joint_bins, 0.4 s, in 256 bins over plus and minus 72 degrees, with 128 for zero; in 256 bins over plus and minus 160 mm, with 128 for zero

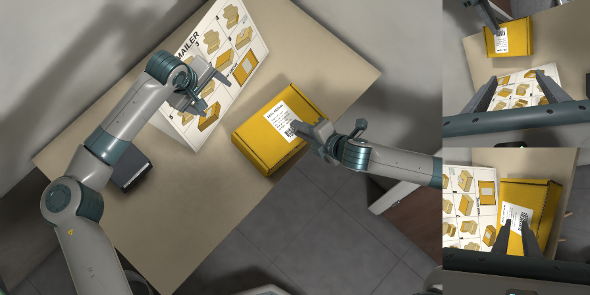R joints 45 55 -78 107 23 -37 -40, 645 -248 935, 64 31 -70, -63 -31 -71, 24. L joints 76 17 -72 75 83 -78 -97, 722 -21 1128, 7 -39 -92, -47 80 -37, 90. Torso joints 903. Base. Camera 189 87 2368, 30 -7 -95, -26 -96 -1

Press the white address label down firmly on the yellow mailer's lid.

134 134 129 139 135 121 127 80 128 128 128 128 128 128 128 179 128 128 128 128
